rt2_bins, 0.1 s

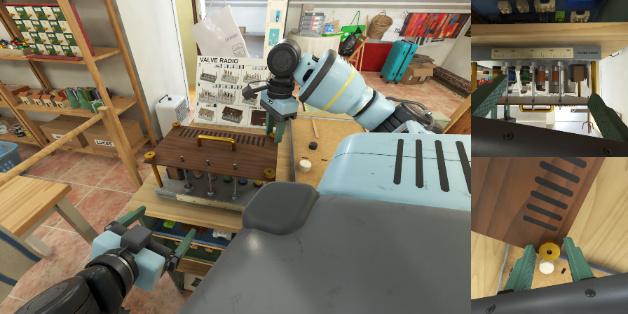R 348 -535 1005, -1 1 -100, 85 -53 -1, 39. L 411 -170 954, 33 -83 -45, 94 26 20, 110. Base. Head -55 40. Camera 160 -70 1327, 44 -63 -64, -82 -57 0

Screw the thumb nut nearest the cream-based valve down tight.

0 128 128 128 129 128 152 165 128 128 128 128 128 128 0 128 128 128 128 128
